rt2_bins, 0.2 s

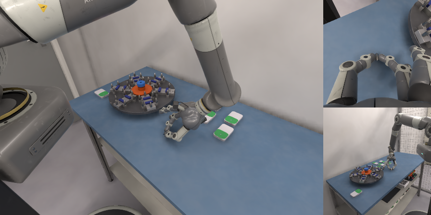R 368 -293 31, 0 69 -73, 97 18 17, 5, tips 0 -16 175, 30 96 176, 0 13 177, -30 96 176. Base. Camera -147 -376 556, 78 16 -61, 17 -98 -5

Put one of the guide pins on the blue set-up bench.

0 128 128 125 128 128 128 255 128 128 128 128 128 128 128 128 128 128 128 128 128 128 128
